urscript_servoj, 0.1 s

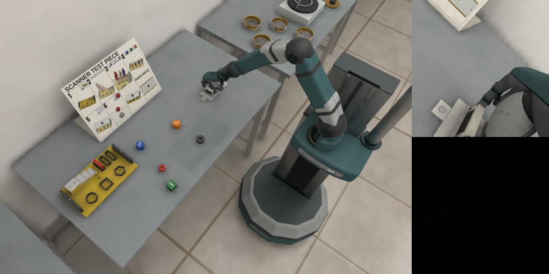R joints 90 37 105 1 0, 80 -594 39, 0 0 -100, 0 -100 0, 29, tips 15 15 124, 15 75 125, 6 44 65. Torso joints 572. Base. Camera 985 12 1301, -44 -30 -85, -61 79 5
servoj([1.5633, 0.6420, 1.8397, 0.0117, 0.0072])
rq_move(177)
set_thumb([0.015, 0.015, 0.124])
set_index([0.015, 0.075, 0.125])
set_middle([0.006, 0.044, 0.065])
set_torso([0.572])
set_base([0.000, 0.000, 0.0000])

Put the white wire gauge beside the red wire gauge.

servoj([1.5626, 0.6358, 1.8397, 0.0181, 0.0079])
rq_move(217)
set_thumb([0.016, 0.026, 0.123])
set_index([0.016, 0.064, 0.123])
set_middle([0.006, 0.044, 0.064])
